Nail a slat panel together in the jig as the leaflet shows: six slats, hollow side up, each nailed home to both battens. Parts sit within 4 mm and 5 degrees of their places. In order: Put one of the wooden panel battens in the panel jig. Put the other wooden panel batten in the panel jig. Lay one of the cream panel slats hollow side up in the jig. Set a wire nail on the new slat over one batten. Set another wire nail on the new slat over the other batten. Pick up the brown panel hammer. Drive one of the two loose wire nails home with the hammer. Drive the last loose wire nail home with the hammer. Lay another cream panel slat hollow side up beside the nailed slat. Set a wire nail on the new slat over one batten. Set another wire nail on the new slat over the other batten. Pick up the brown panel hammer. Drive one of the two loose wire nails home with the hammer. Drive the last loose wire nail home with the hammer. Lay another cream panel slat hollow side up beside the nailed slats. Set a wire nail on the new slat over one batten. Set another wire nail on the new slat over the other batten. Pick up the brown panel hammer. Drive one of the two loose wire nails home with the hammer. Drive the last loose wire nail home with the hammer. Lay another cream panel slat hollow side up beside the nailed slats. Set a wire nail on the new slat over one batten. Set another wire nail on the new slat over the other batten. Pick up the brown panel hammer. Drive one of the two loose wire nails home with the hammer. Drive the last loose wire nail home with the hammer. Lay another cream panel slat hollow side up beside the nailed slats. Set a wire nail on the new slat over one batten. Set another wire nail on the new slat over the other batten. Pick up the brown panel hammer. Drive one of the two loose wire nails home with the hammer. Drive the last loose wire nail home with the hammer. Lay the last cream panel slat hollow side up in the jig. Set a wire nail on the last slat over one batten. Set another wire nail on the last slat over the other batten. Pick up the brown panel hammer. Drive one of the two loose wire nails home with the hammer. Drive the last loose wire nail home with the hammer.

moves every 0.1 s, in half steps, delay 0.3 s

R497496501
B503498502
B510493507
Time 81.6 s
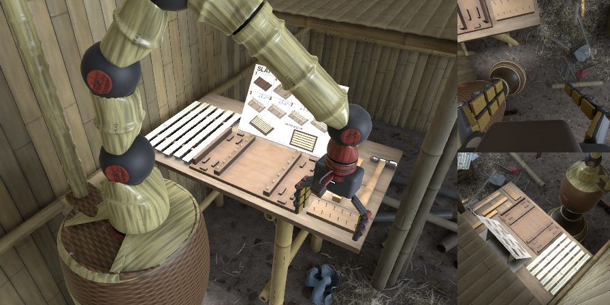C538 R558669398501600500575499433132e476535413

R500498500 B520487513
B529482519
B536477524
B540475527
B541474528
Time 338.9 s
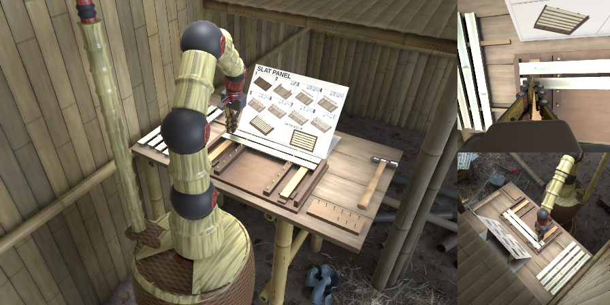C538 R502712569496599516583512445002e483586472

R500500500499500504500
R500504503496500507500
R501508501496500507500
R501508499
R500506497
R500506497
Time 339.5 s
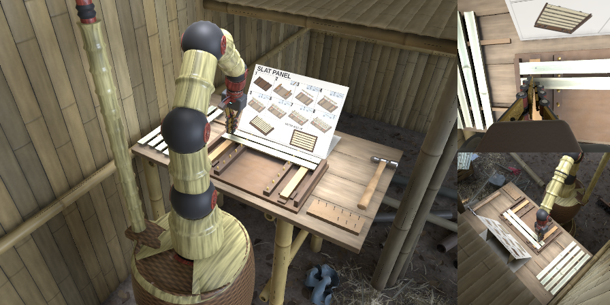C538 R502713569494599514583513445002e484587474

R500508497
hold
hold
hold
hold
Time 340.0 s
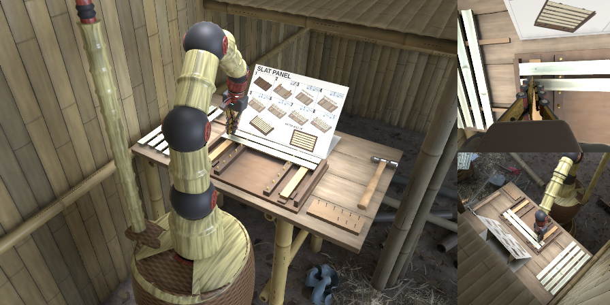C538 R502715570492599514582514445002e485588476

hold
hold
R500508494502500504500
R498510493505500510500
R499512492508500512500
R499512492509500514500
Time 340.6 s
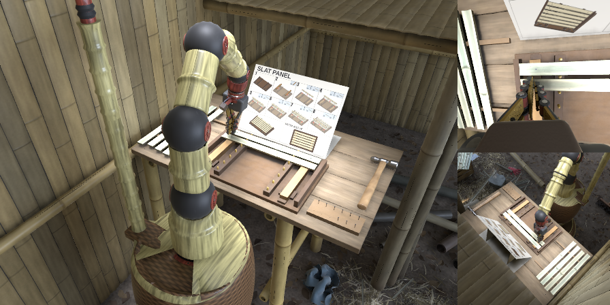C538 R502715570492599514582514445002e485588476

R498514490508500512500
R497516492505500510500
hold
R495514493500500503500
R497514492499500501500
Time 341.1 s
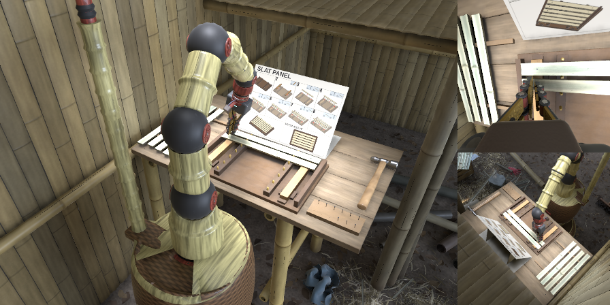C538 R503715569482596521580526447002e487588474

R498514493
hold
hold
hold
R497516492503500505500
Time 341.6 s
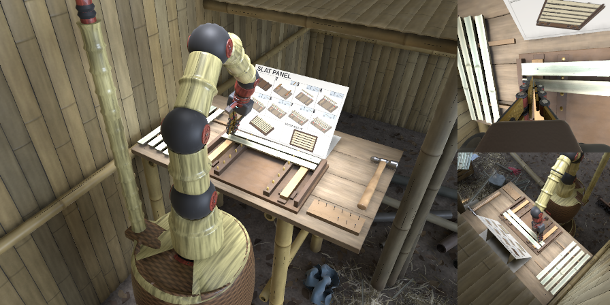C538 R502715569480595522580529447003e488588473

R498518490506500511500
R498518490507500514500
R498520490508500515500
R498522490507500514500
R495522490506500511500
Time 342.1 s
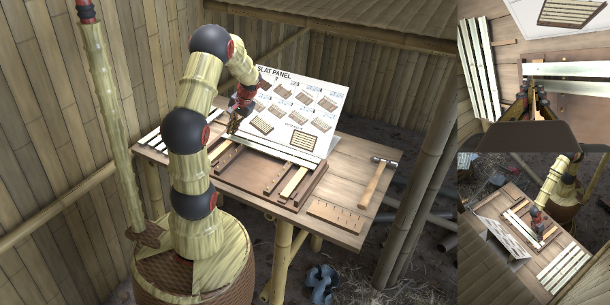C538 R503715569475593526578535448003e489589473

R494522492502500507500
hold
hold
hold
hold
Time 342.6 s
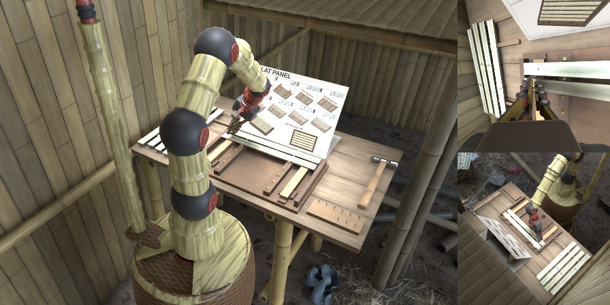C538 R503715569467589531574545450003e491590472

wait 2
R494522492502498504500
R494524492505498510500
R495524490507500514500
R495526490507500514500
R494526492505500512500
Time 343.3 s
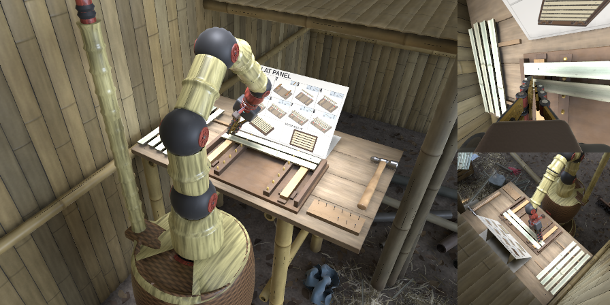C538 R503715569465588532574547452003e492590472

R493526493505500510500
hold
R490526494
hold
hold
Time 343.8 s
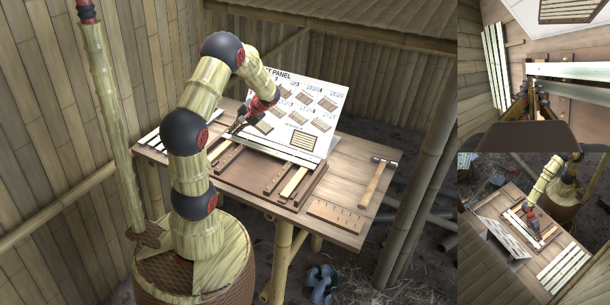C538 R504716568455580539567559455003e495593472

hold
Re502516510
hold
hold
R490528494
R490530494
R488532495
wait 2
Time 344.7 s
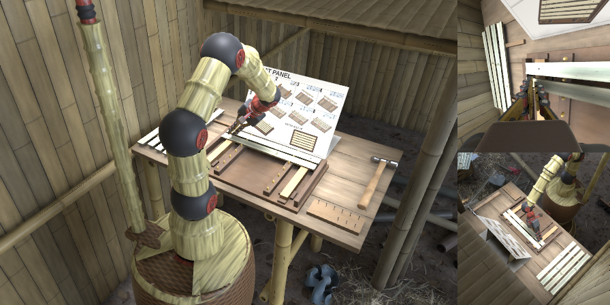C538 R504716568455580539567559456003e495593471

hold
hold
hold
hold
hold
hold
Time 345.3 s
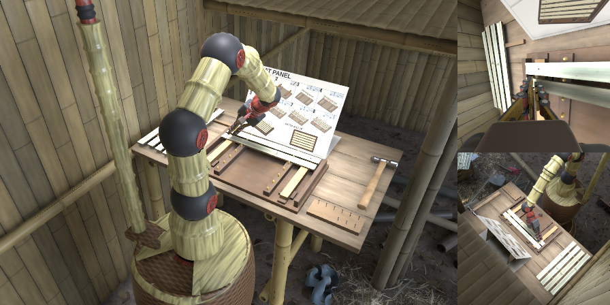C538 R504716568455580539567559456003e495594472

hold
hold
hold
hold
hold
R490528494
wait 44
R490522494
R491518495497500500500
R493514496
R493510496
R494506498500500500500
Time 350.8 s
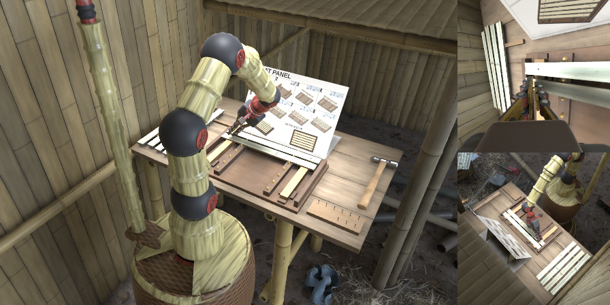C538 R504716568455581539567559455003e495593471

R496502496
hold
hold
hold
R497502497
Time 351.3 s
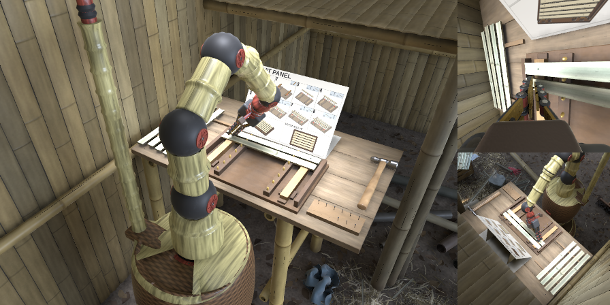C538 R504716568455581538567559455003e495593471

R497500497500500500514
R497500497500500500506
hold
hold
hold
hold
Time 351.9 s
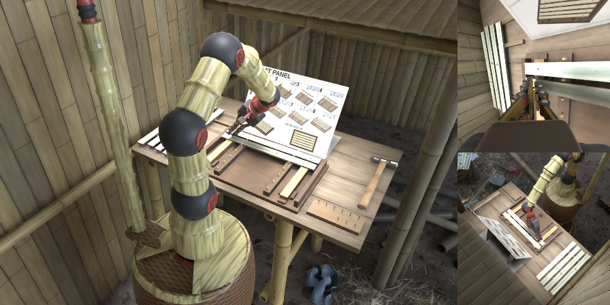C538 R504716568456581538567559455003e495593471

hold
hold
R505486494
R511470488
R515450484
R521440476500500500503
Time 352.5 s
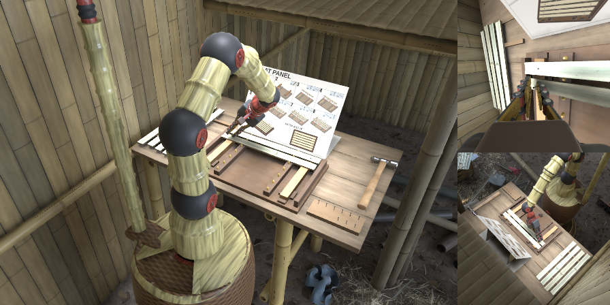C538 R504716568455581538567559455012e495593471

R541452454500500497500
R561476428497500495500
R573494415495500493500
R574502410494498492503
R574506410492498491503
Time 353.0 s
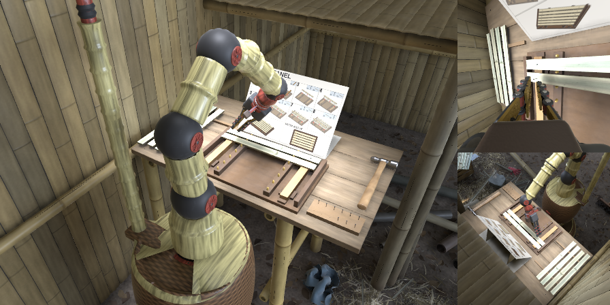C538 R511706560457581539568558455012e493588464

R574506410492500491503
R575506409495500490503
R575506409495500490497
R575508409492500491500
R575508412492500491500
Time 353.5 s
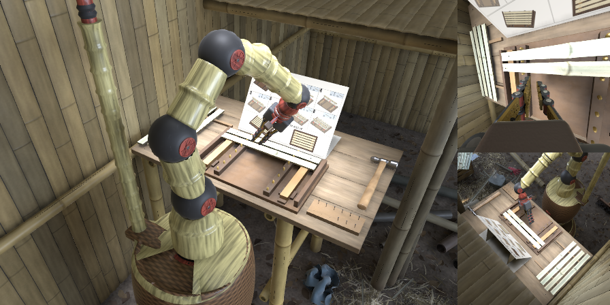C538 R531706537462586535572551453015e495586455

R575506412494500489500
R574506410494500489506
R572506409492500491500
R574508410492500491500
R574508410492500491500
